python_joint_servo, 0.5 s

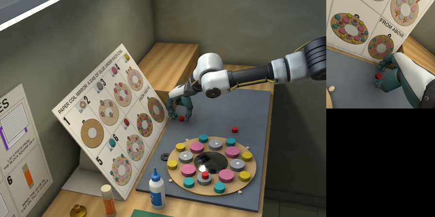R joints 3 42 71 20 -47 38, 416 -604 29, 0 0 -100, 76 -65 0, 32, tips 15 23 124, 24 70 126, 6 71 125, -10 40 66, -21 39 59. Torso joints 435. Base. Camera 553 383 684, -7 -85 -53, -99 12 -7
arm.servo_j([0.055, 0.731, 1.238, 0.355, -0.826, 0.671])
arm.gripper.move(0.032)
arm.move_thumb(0.015, 0.023, 0.124)
arm.move_index(0.024, 0.070, 0.126)
arm.move_middle(0.006, 0.071, 0.125)
arm.move_ring(-0.010, 0.040, 0.066)
arm.move_little(-0.021, 0.039, 0.059)
torso.move(0.435)
base.move(0.000, 0.000, 0.000)

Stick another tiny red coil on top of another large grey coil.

arm.servo_j([0.056, 0.727, 1.232, 0.348, -0.820, 0.670])
arm.gripper.move(0.020)
arm.move_thumb(0.015, 0.029, 0.124)
arm.move_index(0.024, 0.063, 0.126)
arm.move_middle(0.006, 0.065, 0.125)
